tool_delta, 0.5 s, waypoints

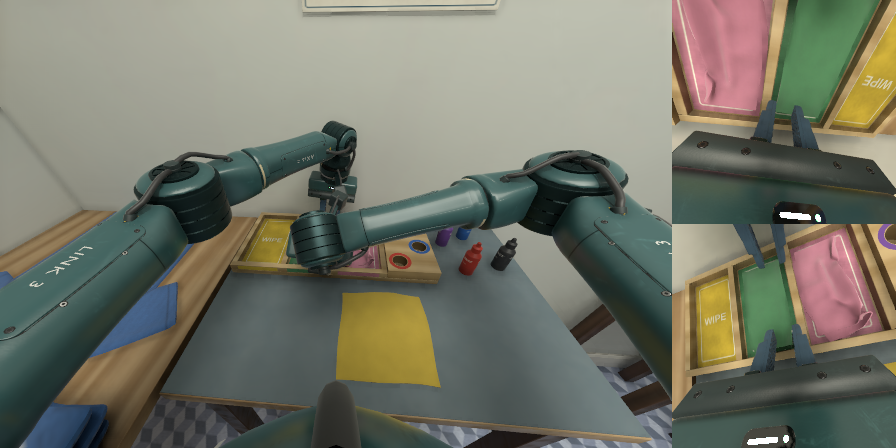R -29 345 354, -3 75 66, 99 11 -8, 24. L -18 347 485, -11 99 5, -99 -12 9, 23. Base. Head 0 37. Camera 400, 0 60 80, 100 0 0

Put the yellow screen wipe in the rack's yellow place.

R511503470497500493506 L505502471507500497506 B500500500 E500500
